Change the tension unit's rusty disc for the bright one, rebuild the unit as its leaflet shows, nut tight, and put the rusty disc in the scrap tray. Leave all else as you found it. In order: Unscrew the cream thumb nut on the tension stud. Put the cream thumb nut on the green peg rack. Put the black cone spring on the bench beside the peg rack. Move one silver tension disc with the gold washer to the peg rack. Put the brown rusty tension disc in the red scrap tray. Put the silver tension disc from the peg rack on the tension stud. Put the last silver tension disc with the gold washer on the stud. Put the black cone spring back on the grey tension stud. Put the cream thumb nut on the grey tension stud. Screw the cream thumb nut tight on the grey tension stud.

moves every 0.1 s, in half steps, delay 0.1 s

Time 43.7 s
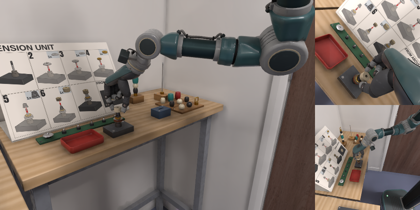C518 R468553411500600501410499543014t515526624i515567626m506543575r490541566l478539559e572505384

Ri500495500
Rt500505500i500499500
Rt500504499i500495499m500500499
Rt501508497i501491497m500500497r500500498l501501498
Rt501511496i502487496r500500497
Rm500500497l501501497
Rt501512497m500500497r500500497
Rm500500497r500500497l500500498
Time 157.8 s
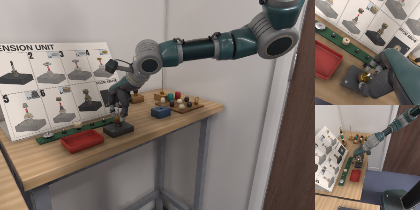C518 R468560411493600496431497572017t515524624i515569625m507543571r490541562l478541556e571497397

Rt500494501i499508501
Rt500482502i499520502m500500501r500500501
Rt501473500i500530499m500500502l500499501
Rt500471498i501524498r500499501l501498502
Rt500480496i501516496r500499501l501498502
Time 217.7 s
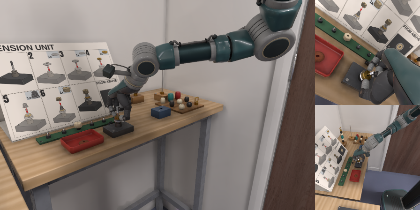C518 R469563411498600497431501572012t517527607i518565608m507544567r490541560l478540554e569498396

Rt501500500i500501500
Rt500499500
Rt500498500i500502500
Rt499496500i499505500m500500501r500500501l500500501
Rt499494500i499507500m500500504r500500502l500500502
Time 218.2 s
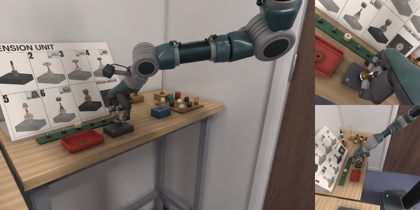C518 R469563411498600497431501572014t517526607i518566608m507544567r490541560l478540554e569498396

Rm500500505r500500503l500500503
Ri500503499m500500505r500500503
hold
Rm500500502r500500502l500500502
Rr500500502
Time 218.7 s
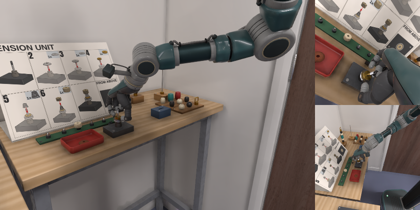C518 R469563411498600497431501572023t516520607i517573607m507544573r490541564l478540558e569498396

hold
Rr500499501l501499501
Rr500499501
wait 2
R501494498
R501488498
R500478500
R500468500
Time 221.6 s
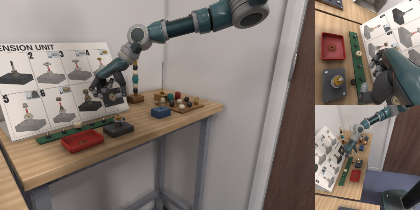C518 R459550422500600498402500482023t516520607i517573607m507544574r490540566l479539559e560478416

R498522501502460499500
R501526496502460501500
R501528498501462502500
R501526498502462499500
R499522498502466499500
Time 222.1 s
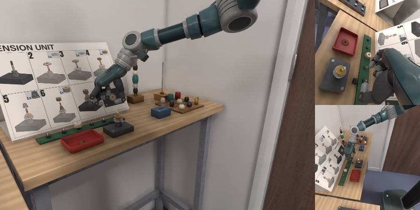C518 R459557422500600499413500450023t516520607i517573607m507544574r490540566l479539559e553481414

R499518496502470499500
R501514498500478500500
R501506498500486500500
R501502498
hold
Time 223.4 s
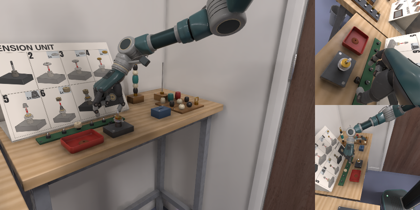C518 R459561422500600500425500434048t519506623i514594625m507544574r490540566l479539559e545483412

Rt497492498i500505499
Ri500504499
hold
Rt500499500
hold
hold
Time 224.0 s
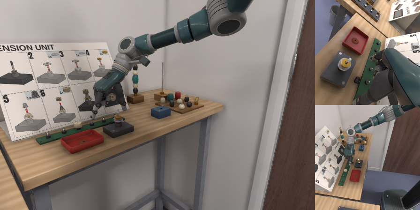C518 R459561422500600500425500434072t515488623i515606624m507544574r490540566l479539559e545483412

R501500498t500510501i500496501
R501504498t500512502i500490502
R501506496t500511501i500489501
R501508496t500511500i500487500
R501510498t500511500i500488500
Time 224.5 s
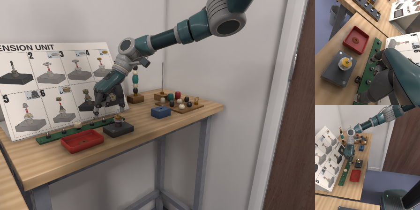C518 R459562422500600500425500434055t515500625i515595625m507544574r490540566l479539559e545484412

R500512500t500511500i500487500
R499510498t500512500i500487500
R499508498t500511500i500488500
R499508496t500510500i500488500
R499510496t500509500i499493500
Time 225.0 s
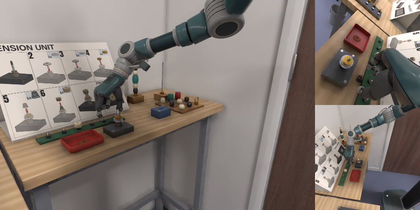C518 R459565423500600500425500434028t515517625i515575625m507544574r490540566l479539559e544485411

R498512494t500508500i500495500
R501512496t500500499i500497500
R501510496t501503499i501493499m500500498r500500498l500500498
R501510498t500500499i500499500m500500501r500500501l500500501
R499510496t500505499i500497499m499500500r500500499l500500499
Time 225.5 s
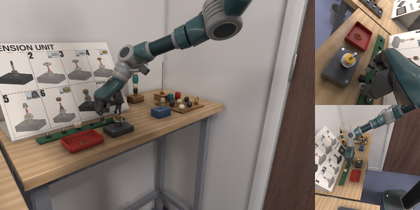C518 R459568422500600500425500434016t515524624i516566625m507544573r490540565l479539559e542486410

R501510496t500505500m500500498r500501498l500501498
R501510496i500497499r500500497l501500497
R503508497m500500497r500500497l501500497
R501506498t500498501i500503501m500500502r500500502l500500502
Rr500500502l500500502
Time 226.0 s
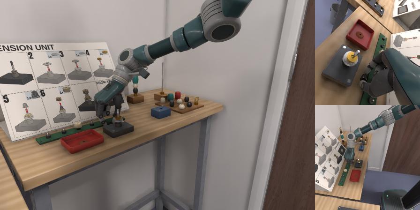C518 R459570422500600500425500434010t515529624i516564624m506544571r490540562l479539556e541487409

Rl500500503
Ri499501500m500500502r500500502
Rt500498500i499501500
Rt500501500i499500500
Rt500505500i500497500
hold
Rt500505500i500496500
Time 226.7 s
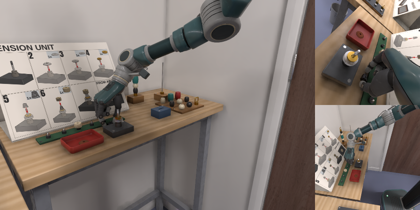C518 R459571422500600500425500434011t515529624i515566625m507543574r490540566l479539559e540487408

Rt500505500i500496500
Ri500496500
Rt500506499i501496500
Rt500502499i500499500
Rt500506498i501496499m500500498r500500499l500500499
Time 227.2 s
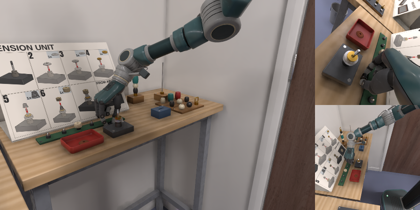C518 R459570422501600500425500434005t515533625i516562626m507544574r490540566l479539559e540487408

R501498496m500500497r500500497l500500498
Rm500500497l500500497
R501496498m500500497r500500497
hold
R501494498i500496499m500500497r500501498l500501498
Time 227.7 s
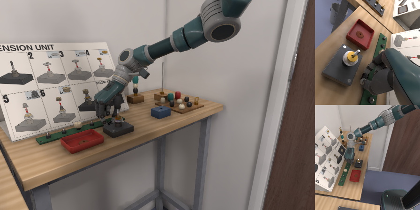C518 R459570422501600500425500434004t515534624i516561625m507544571r490540563l478539556e541487408

R501494498
R501492498
R501492498
R499490496
R498490494
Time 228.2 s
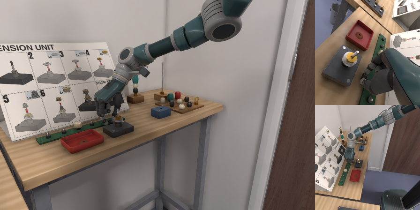C518 R459569422500600500425500434004t515534624i515561625m507544568r490541561l478540555e541487409

R498492494
R499494496
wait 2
R501498496
hold
Rt502504499r500500499
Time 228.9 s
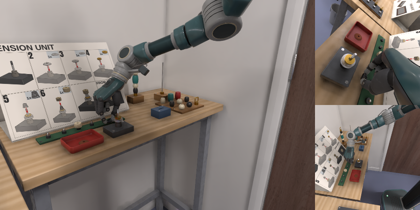C518 R458568422500600500425500434004t515534624i515561625m507544568r490541561l478540555e542486409

R499498496
R494498493
R490498493
R488498493
R488498495
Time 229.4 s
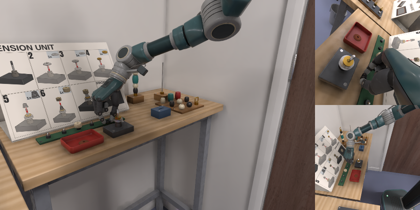C518 R457568421500600500425500434004t516534624i516561625m507544568r490541560l478540555e541487409

R490496494
R490496494
R490496494
R488498495
R489498497
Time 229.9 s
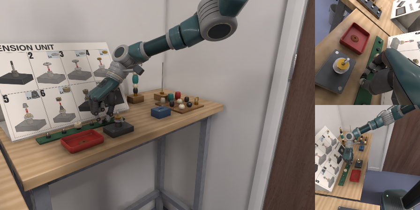C518 R454567421500600500425500434004t516534624i516561625m507544568r490541560l478540555e538487409

R489498497t499504499
R489500497
R489502497
R491504496
R495504497
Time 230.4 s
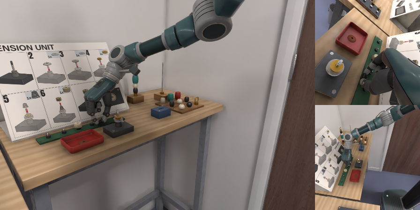C518 R451568420501600500425500434004t515534624i516561625m507544568r490541560l478540555e535487408

R499504496
R499502496
R501502496
hold
R501500498
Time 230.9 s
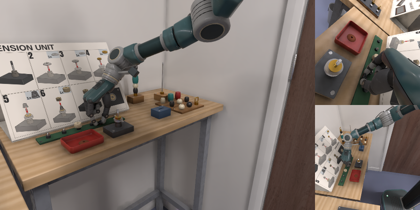C518 R451569420500600500425500434004t515534624i516561625m507544568r490541560l478540555e533487407

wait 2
Rt500503499i500498499
Rt500501500i500499500
Rt500499500i500501500
Rt500498500i500502500
Rt500498500i500503500
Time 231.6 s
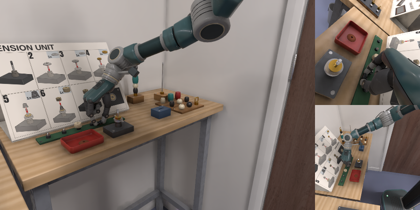C518 R451569420500600500425500434005t515533624i515561625m507544568r490541560l478540555e533487407

Rt500497500i499503500
Rt500496500i499504500
Rt500496500i499504500
Ri500504500
Rt500498500
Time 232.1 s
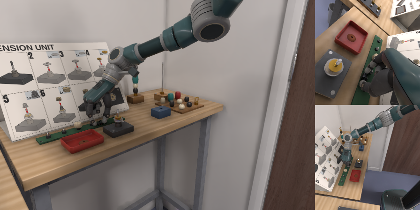C518 R451569420500600500425500434010t515529624i515565625m507544568r490541560l478540555e533487407

hold
Ri499502500m499500506r500499505l501499505
Rt500502500i500499500
Rt500504500i500497500m500500502r500500503l501499502
Rm500500498r500501498l500500498
Rt500503499m500500497r500500497
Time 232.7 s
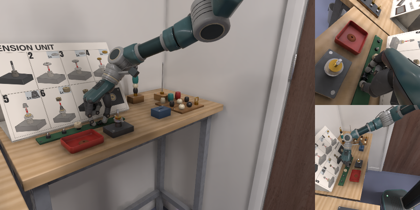C518 R451569420500600500425500434011t515529624i515567625m506543573r490540565l479539559e533487407

Ri500497499m500500497r500500497
Rt500496500i500501500m500500504r500499503l500500503
Rt500496501m500500502r500499503l500500502
Rm500500502r500500504
Rt500496501i499505501m500501502l500500501
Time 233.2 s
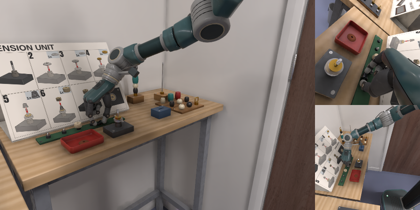C518 R451569420500600500425500434009t515529624i516564625m506543573r490540565l479539559e533487407

R501496498t500495500i499505501
R501492498i499505501e500492506
R501486498t500498500
R499482498i500499500
R501480496502504501500t500501500
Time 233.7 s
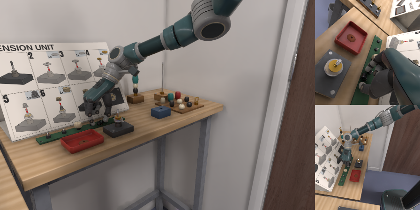C518 R451568421500600500425500434018t515524624i515570626m506544574r490540566l479539560e534486408

R501482496506510500500
R502484493510518499500
R502488493515524500500
R502488493517528501500
R500490494519530501500
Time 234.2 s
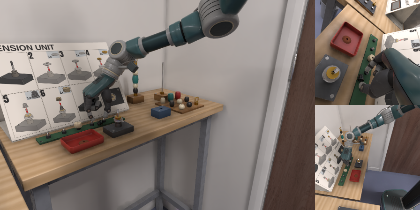C518 R451564420501600506418504443017t515525624i515569626m506544574r490540566l479539560e541485411

R500494494518532499500
R498496494518532499500
R498498494517532501500
R498500494519532501500
R498500494519532501500
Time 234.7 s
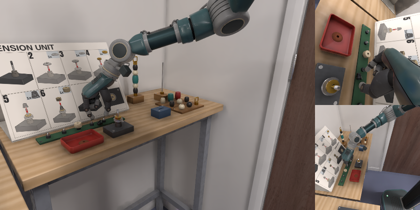C518 R451563420504598520407511465017t515525624i515569626m506544574r490540566l479539560e547483412

R498498492519532501500
R498496492519532501500
R498498492519532501500
R499500496519532501500
R499500496519532501500e485526475
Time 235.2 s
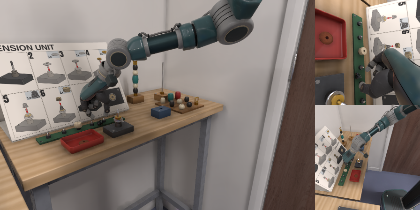C518 R451563420511593534401513497017t515525624i515569626m506544574r490540566l479539560e548490407

R499500496520532498500
R498500494520532498500
R498502492518532499500
R498500494519532501500
R497500497521532500500
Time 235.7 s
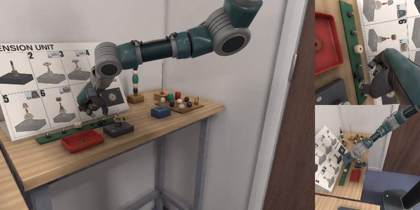C518 R451563420522587544404511526017t515525624i515569626m506544574r490540566l479539560e543496400

R498502499521532500500
R497502497518532499500
R499502496518530499500
R499502496518528499500
R499506496516528500500
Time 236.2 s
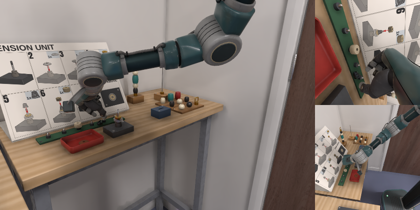C518 R450563420535580549415505553017t515525624i515569626m506544574r490540566l479539560e535502392

R499508496516528500500
R499510498515524500500
R499508498513520501500
R499506498511516501500
R499504496508512500500
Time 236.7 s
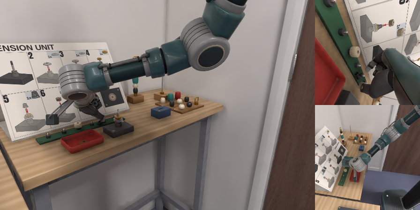C518 R450565420545574550429496570017t515525624i515569626m506544574r490540566l479539560e526504384

R499504496
hold
hold
R501498498
hold
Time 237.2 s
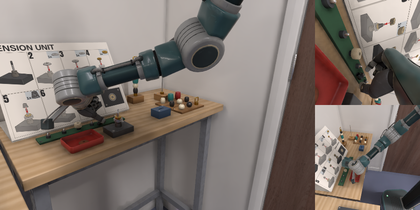C518 R450566420548572550433494574017t515525624i515569626m506544574r490540566l479539560e522504382

hold
R501500498
R501504498
R501506498502498501500
R501506498
R502506499503496503500
R502508501
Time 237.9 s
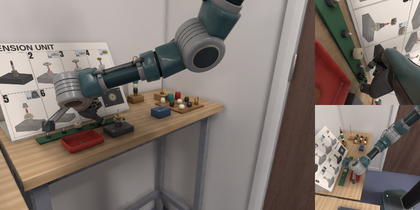C518 R450567420547572551432493573017t515525624i515569626m506544574r490540566l479539560e523504381

R504508499
R502506499501498502500
R501504498
R501502498
R501502498
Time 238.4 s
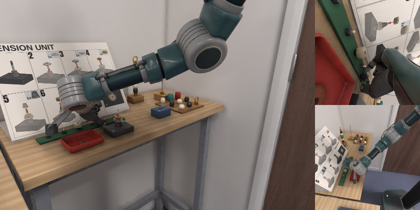C518 R451569420545572553430491571017t515525624i515569626m506544574r490540566l479539560e524504381

hold
hold
hold
Rt500504500i500493499
hold
Rt500504500i500494500
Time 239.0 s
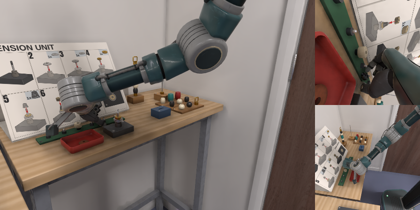C518 R451570420545572553430491571015t515526624i515568626m506544574r490540566l479539560e524505381

Rt500504500i500496500
Rt500504500i500496500
Rt500504500i501494500
Rt500501499i500497499
Rm500500498r500500498l500500499
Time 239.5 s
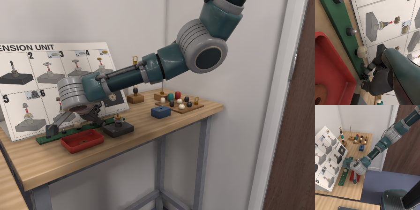C518 R451569420545572553430491571007t515531625i515561626m506544575r490540566l479539560e524505381

Rl500500498
Ri500499500m500499497
Rr500500499
hold
Rt500502500
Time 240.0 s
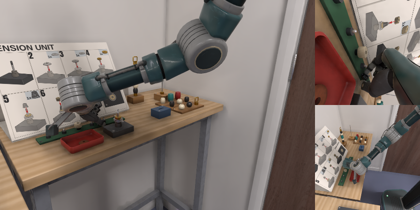C518 R451570420545572553430491571007t515530624i515560626m506543572r491540564l478539558e524505381

hold
Rt501503500
Ri500498499
R501494498
R501492498
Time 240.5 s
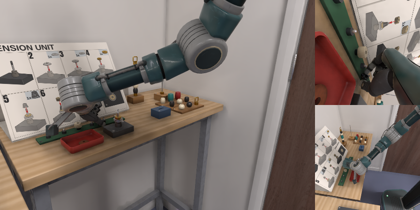C518 R451569420545572553430491571006t515531624i515560626m506543572r491540564l478539558e524505381

R501492498t500502500
hold
hold
hold
R501498498499500502500
